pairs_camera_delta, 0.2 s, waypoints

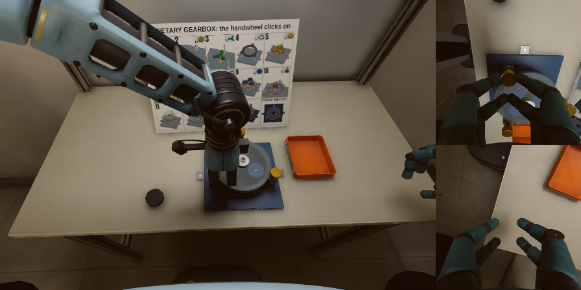R 425 73 435, 1 56 83, -37 -77 53, 27, tips 19 -22 131, 19 22 131, -19 22 131, -19 -22 131. L 8 64 485, 0 56 83, -5 -83 56, 19, tips 19 18 131, 19 -17 131, -19 -6 127, -19 5 127. Base. Head -1 56. Camera 538, 0 -56 -83

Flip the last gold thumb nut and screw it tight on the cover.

R: position x=+0 y=+0 z=+0 thumb thumb_x=+0 thumb_y=+0 thumb_z=+0 middle middle_x=+0 middle_y=+0 middle_z=+0 ring ring_x=+0 ring_y=+0 ring_z=+0 | L: position x=-4 y=+11 z=-5 rotation rx=+0.0 ry=+22.0 rz=+32.2 grip=-15 thumb thumb_x=+0 thumb_y=-18 thumb_z=-7 index index_x=+0 index_y=+30 index_z=-15 middle middle_x=+0 middle_y=+16 middle_z=-9 ring ring_x=+0 ring_y=-16 ring_z=-9 | base forward=+0 left=+0 turn_left=+0.0
